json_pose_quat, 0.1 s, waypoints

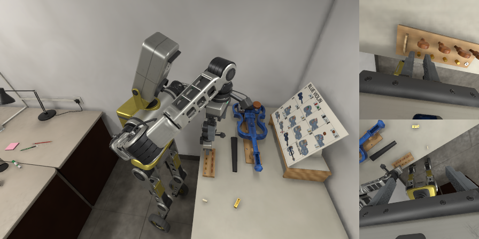R 397 -73 495, 0 0 -100, 0 -100 0, 110. L 288 133 55, 0 0 -100, 30 -95 0, 21. Base. Camera 524 -513 931, -40 63 -66, 88 47 -9
{"right": {"position": [0.397, -0.073, 0.495], "rotation": [0.000, 1.000, 0.000, 0.000], "gripper": 0.110}, "left": {"position": [0.288, 0.133, 0.055], "rotation": [0.000, -0.988, -0.153, -0.001], "gripper": 0.021}, "base": [0.000, 0.000, 0.000]}

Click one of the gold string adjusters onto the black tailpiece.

{"left": {"position": [0.288, 0.133, 0.035], "rotation": [-0.003, -0.988, -0.153, -0.002]}}
